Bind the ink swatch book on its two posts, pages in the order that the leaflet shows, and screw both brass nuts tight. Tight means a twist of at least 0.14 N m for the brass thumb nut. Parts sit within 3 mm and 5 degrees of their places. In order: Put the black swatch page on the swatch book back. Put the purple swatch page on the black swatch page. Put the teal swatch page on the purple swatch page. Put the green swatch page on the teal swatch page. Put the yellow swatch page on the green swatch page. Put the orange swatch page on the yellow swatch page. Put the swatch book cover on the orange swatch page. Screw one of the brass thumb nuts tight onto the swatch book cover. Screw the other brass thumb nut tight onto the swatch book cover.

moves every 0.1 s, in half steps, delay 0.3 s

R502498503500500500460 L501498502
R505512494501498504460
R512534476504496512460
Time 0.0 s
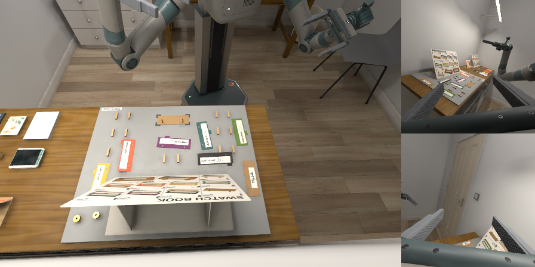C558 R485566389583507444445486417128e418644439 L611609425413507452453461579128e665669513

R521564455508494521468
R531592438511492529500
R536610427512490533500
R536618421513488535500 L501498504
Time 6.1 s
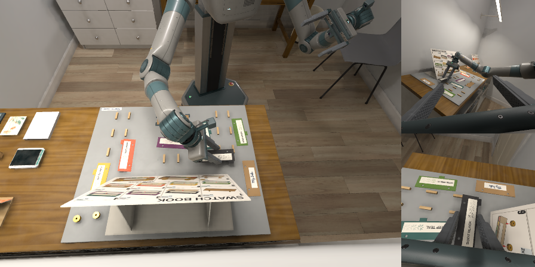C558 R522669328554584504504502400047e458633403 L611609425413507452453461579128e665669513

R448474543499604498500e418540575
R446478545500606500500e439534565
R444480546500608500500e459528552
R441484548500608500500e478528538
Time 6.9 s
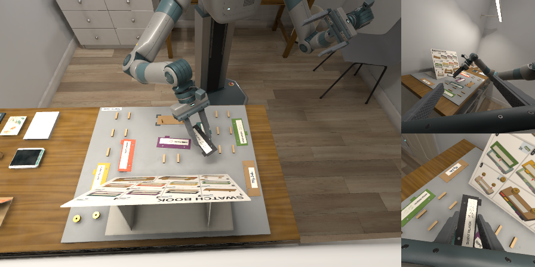C558 R505661341525585453411501455047e434645424 L611609425413507452453461579128e665669513

R433494557502608503500e489430458
R437496553501598502500e499436458
R446496547501586502500e501432457
R453496544501576502500e494408455
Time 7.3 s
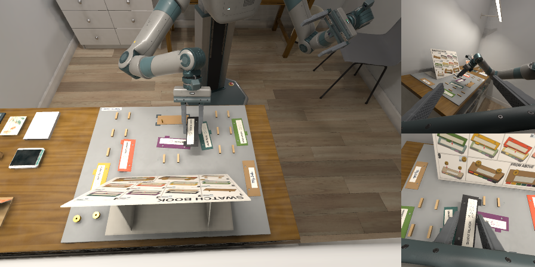C558 R496661349497585447400500507047e431641423 L611609425413507452453461579128e665669513

R456496545503572500500e488384454
R456498548503572500500e490372455
R454502549504574499500e494378462
R451506556504582499500e502388466
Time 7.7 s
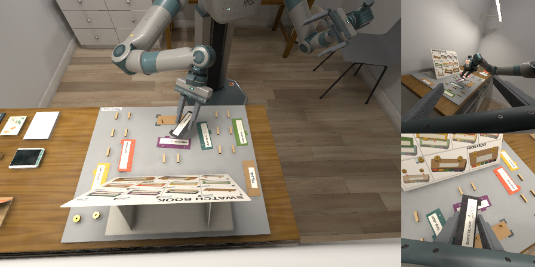C558 R487660356472585455415499552047e430629416 L611609425413507452453461579128e665669513

R449508562503592498500e507402472
R450514567502596499500e506426481
R453522567503594500500e506454488
R466534552503572500500e505480494
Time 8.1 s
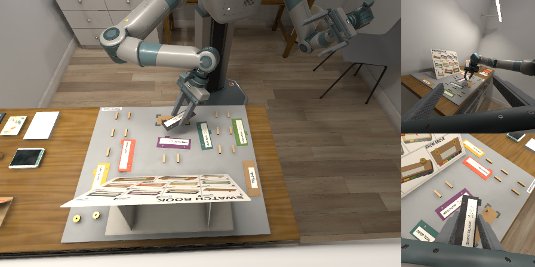C558 R480661364456585472444498583047e429609410 L611609425413507452453461579128e665668513

R479544533503544500500e504488495
R492538516500520500500e508496494
hold
hold
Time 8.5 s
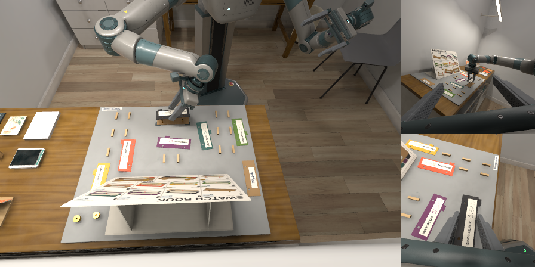C558 R472667374448586498492497600047e429599407 L611609425413507452453461579128e665668513

hold
hold
hold
R500500500
R499504498
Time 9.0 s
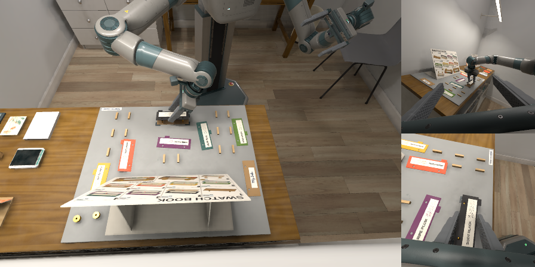C558 R472670375448586500495497600047e429599407 L611609425413507452453461579128e665669513

R499510498
R500514500
R498516501
R498518501
R498520501
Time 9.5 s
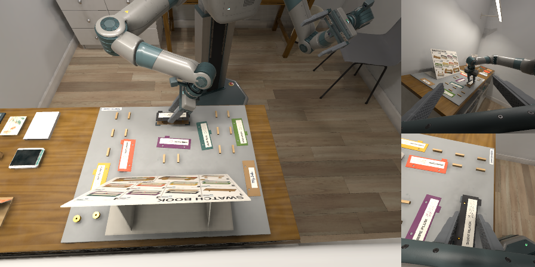C558 R472671374449586500495497600047e429599407 L611609425413507452453461579128e665669513

R501520502
hold
hold
R500502503
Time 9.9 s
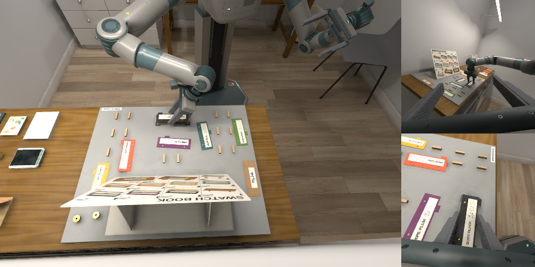C558 R472674374448586499495497600047e429600407 L611609425413507452453461579128e665669513

hold
hold
R500500503500500500515
hold
hold
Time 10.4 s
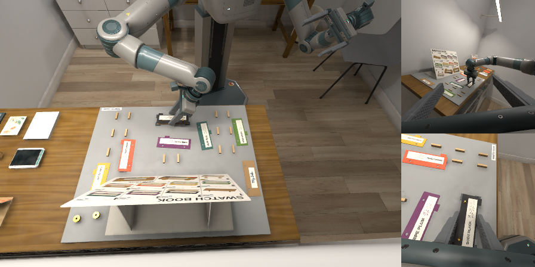C558 R472675374449586499495497600047e430601407 L611609425413507452453461579128e665669513

hold
R501484502
R501462502
R506446488500502500500e510472490
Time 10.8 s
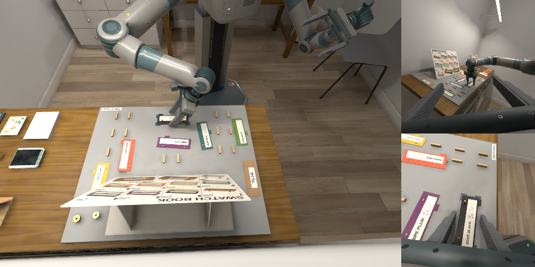C558 R472676374449586499495497600062e430601407 L611609425413507452453461579128e665669513

R513440463500504500500e522452479
R523450433497506500500e544444465
R532466405497508500500e562456457
R536482390496510498500
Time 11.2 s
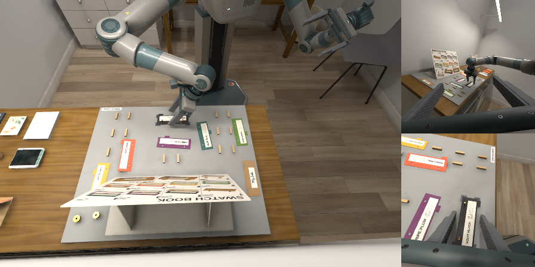C558 R472672374449586500495497600062e429599407 L611609425413507452453461579128e665668513

R536496387496510498500
R528506400496510498500
R516514421
R504516448
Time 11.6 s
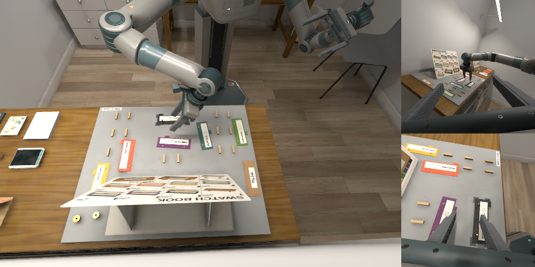C558 R476665361449586501499498600062e438592401 L611609425413507452453461579128e665669513

R500512473
R498506491497500500500
hold
hold
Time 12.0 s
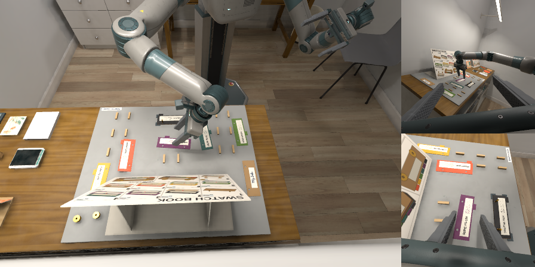C558 R480667346450587503504499600062e448593396 L611609425413507452453461579128e665669513

hold
R490516503
R479534505500502500500
R473544507
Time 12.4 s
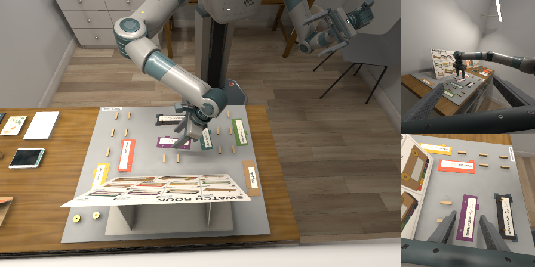C558 R480668345450587502504500600062e448594396 L611609425413507452453461579128e665669513

R475540506
R484526505
hold
R497502502
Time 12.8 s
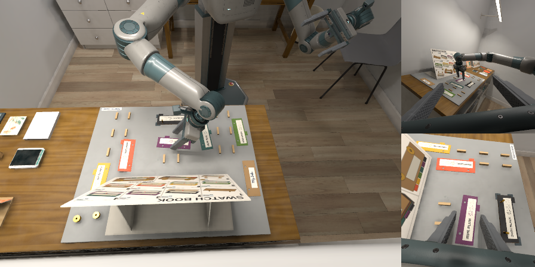C558 R477673345450587503505500600062e447595397 L611609425413507452453461579128e665669513

hold
hold
hold
R500498503498500501481
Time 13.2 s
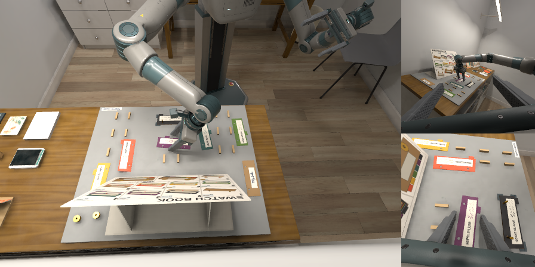C558 R475676345450587503505500600062e446597397 L611609425413507452453461579128e665669513

hold
hold
hold
R501496502
R501486502500500500494
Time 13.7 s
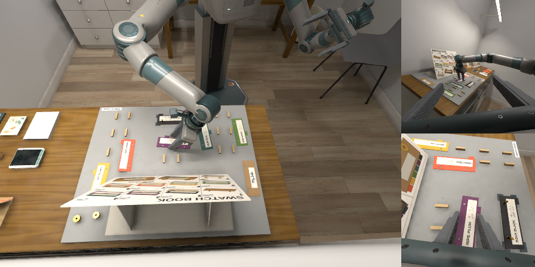C558 R475676345450587502505500600047e446597397 L611609425413507452453461579128e665669513

R501474502
R498464501
R498464501
R500472500
R501484502
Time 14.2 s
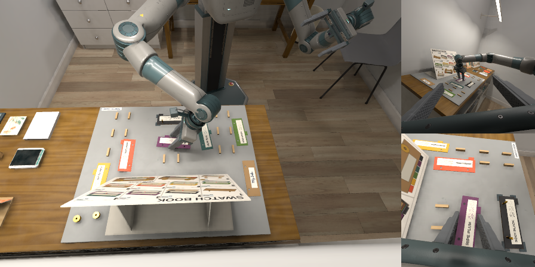C558 R475675345450586502505500600047e445596397 L611609425413507452453461579128e665669513

hold
hold
hold
R497482522500498500500
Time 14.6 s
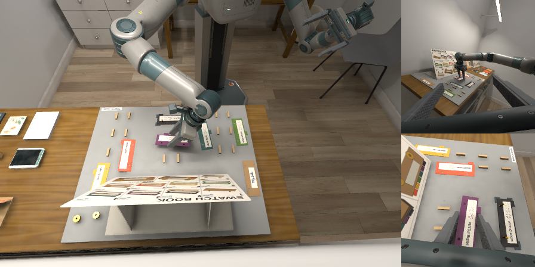C558 R475670345450587502505500600047e445595397 L611609425413507452453461579128e665669513

R493470548500496500500
R490460587500492500500e444478529
R488462615500490500500e431480538
R485472632502490499500e429484542
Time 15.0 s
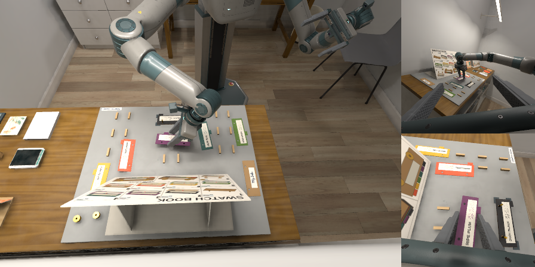C558 R475669346450586502504500600047e444594398 L611609425413507452453461579128e665669513

R484488631503490500500
R486512599503492500500
R492532563
R497532530
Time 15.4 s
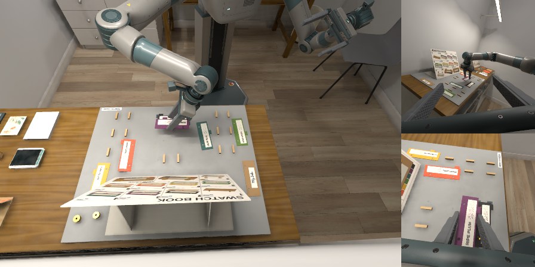C558 R473664364450587498498501600047e434591403 L611609425413507452453461579128e665669513

R499520513
hold
hold
hold
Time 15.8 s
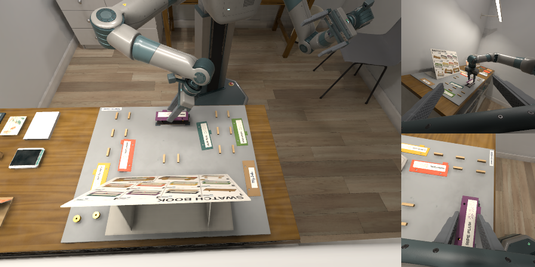C558 R471668374450587497495500600047e428593407 L611609425413507452453461579128e665669512

hold
R502500503
R504504505
R502508506
R501512504
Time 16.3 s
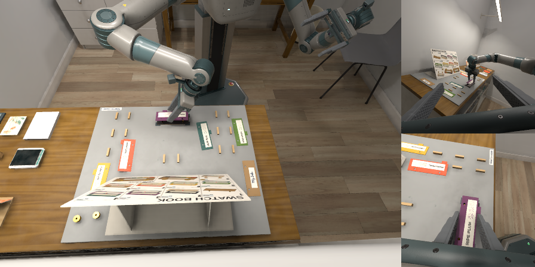C558 R471669374450587498495500600047e428593407 L611609425413507452453461579128e665669512

R501516504
R501520504
R500524503
R500524503
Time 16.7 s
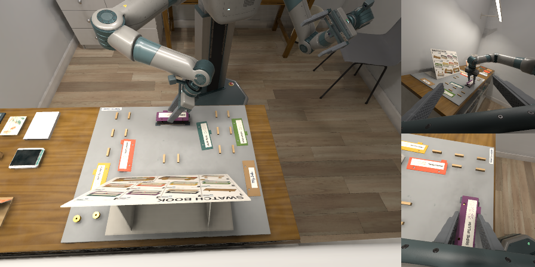C558 R472670375450587498495500600047e428594407 L611609425413507452453461579128e665669512

R500516503
R500508503
hold
hold
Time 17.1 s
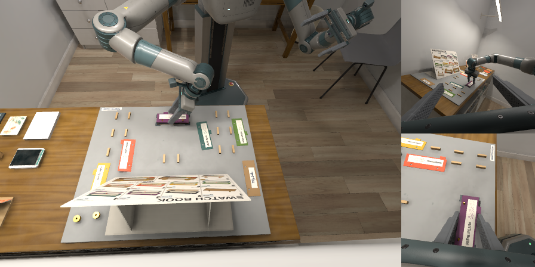C558 R472674375450587498495500600047e429595407 L611609425413507452453461579128e665669512

hold
hold
R500498503500500500515
R500498503500500500514
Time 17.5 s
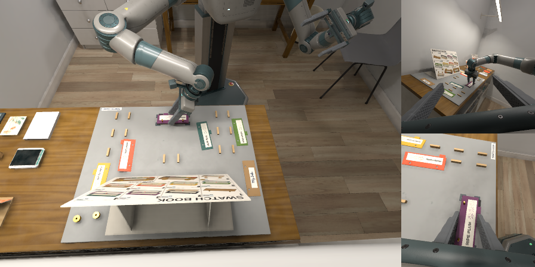C558 R472675375450587497495500600047e429596407 L611609425413507452453461579128e665669512

hold
hold
R501494502
R503470500500498500500
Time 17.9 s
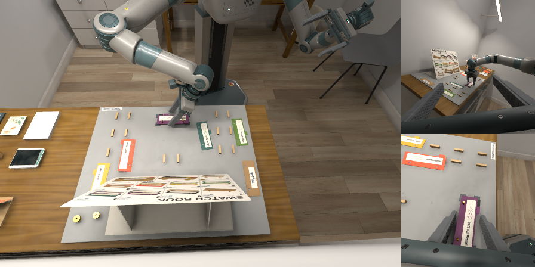C558 R471675375450587498495500600061e428596407 L611609425413507452453461579128e665669512

R508446497502492499500
R526440488507466490500
R552450479513436481500e488472507
R570468471515410477500e486476508
R580482464512396476500e489484508
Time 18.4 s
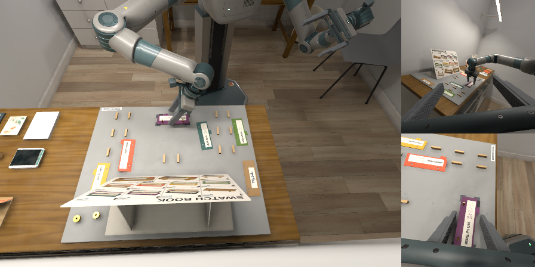C558 R472672375450587497494500600061e428595407 L611609425413507452453461579128e665669512

R583490461506388481500e487490509
R586494462501386484500e485496511
R586496462495386489500e487498509
R586500462488386494500e485502511
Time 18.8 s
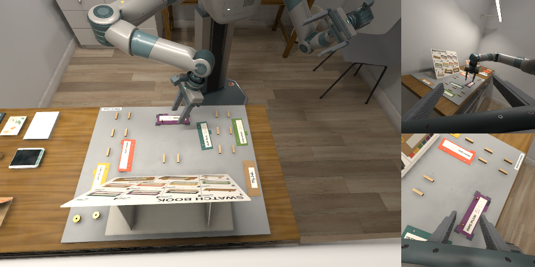C558 R481666370464592486453496588061e426591409 L611609425413507452453461579128e665669512

R585504460482388499500e489504508
R583508461477394502500e492506506
R573514464475410503500
R559516469478430504500
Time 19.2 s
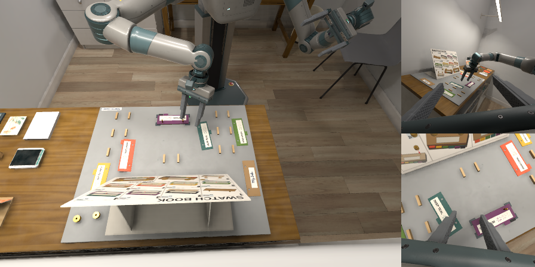C558 R495665363486594469409501543061e424590410 L611609425413507452453461579128e665669513

R537514480485456503500
hold
hold
R503498500
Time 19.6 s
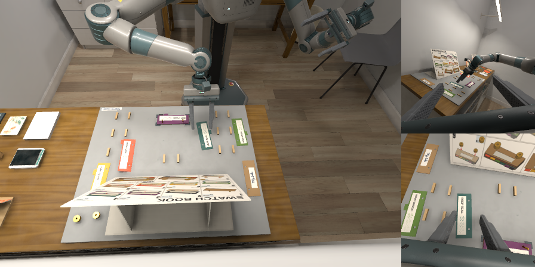C558 R508668357506589454401500487061e424592411 L611609425413507452453461579128e665668513

hold
hold
R501516492
R501532482
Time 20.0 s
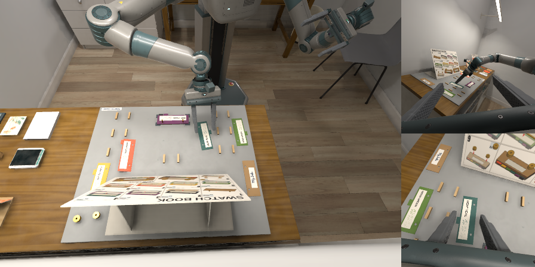C558 R510669356509588453402499481061e424592411 L611609425413507452453461579128e665668513

R501544474
R502542476
R501528484
R500514493
hold
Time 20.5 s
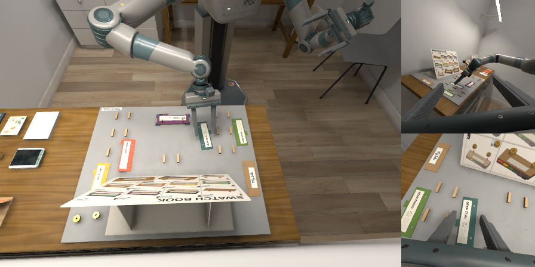C558 R510673353509588453402499481061e425594410 L611609425413507452453461579128e665668513

R500502500
R500502500500502500500
hold
hold
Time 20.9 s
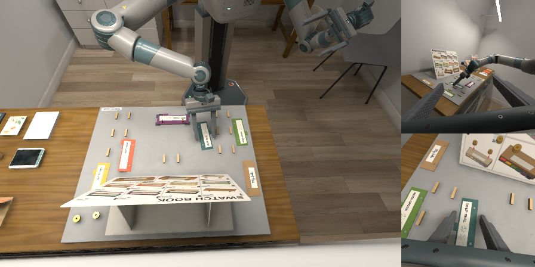C558 R510676351509588453402500481061e426595409 L611609425413507452453461579128e665668513

hold
R500502500500500500482
hold
hold
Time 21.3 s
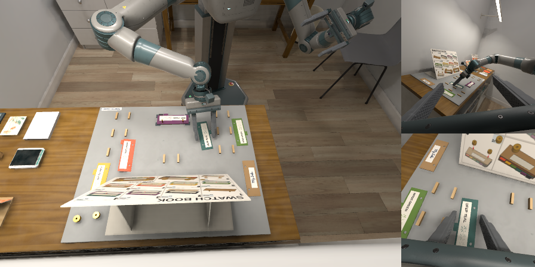C558 R510676351509588453402500481061e426595409 L611609425413507452453461579128e665668513

hold
R501496502
R501484502500500500494
R501472502
R500460503
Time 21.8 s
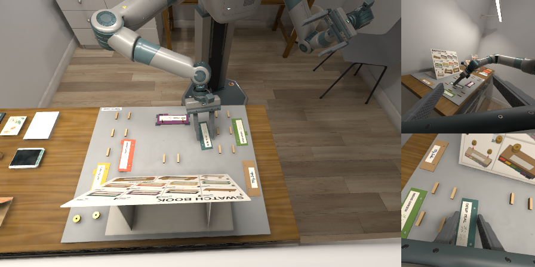C558 R510676351509588453402500481047e426595409 L611609425413507452453461579128e665668513

R499464506
hold
hold
hold
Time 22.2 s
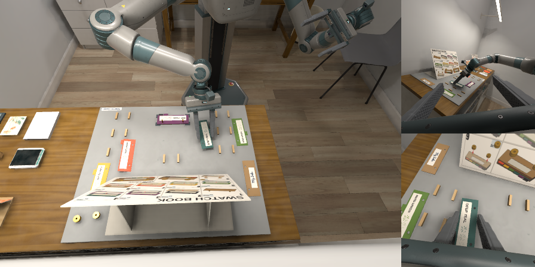C558 R510672351509588453402500481047e426594409 L611609425413507452453461579128e665668513

hold
R488482511498482501500e476486518
R475468521500462500500e451480541
R458462534500440500500e419470569
R448464543500428497500e410472586
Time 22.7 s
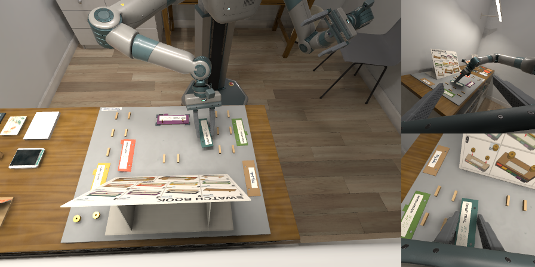C558 R510671351509588453402500481047e425594410 L611609425413507452453461579128e665668513

R443472547499422498500
R444478549499420498500
R443482547500420500500
R443486547500420500500
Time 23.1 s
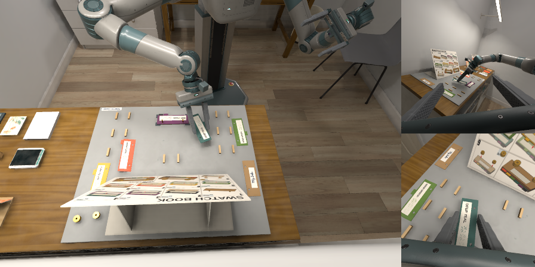C558 R504666355521588457411499455047e415589419 L611609425413507452453461579128e665669513

R443488547500420500500
R442490550500418500500
R437496553500416500500
R433504557502412499500
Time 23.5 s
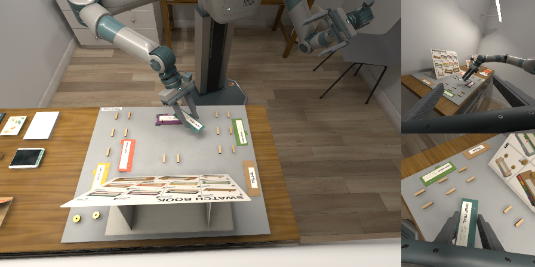C558 R495663363538588470439500421047e403589433 L611609425413507452453461579128e665669513

R441518551502424499500
R460532537499446498500
R478534521500470500500
R491524512
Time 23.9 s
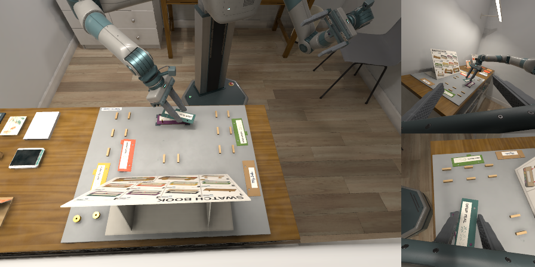C558 R484663371547588490480500402047e398589441 L611609425413507452453461579128e665669513

hold
hold
hold
R501498502
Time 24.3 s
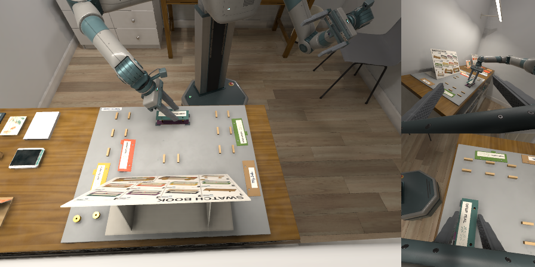C558 R479668375548587502504500400047e398589441 L611609425413507452453461579128e665669513

R502502499
R500506497
R502510499
R500514500
R501518502498500501500
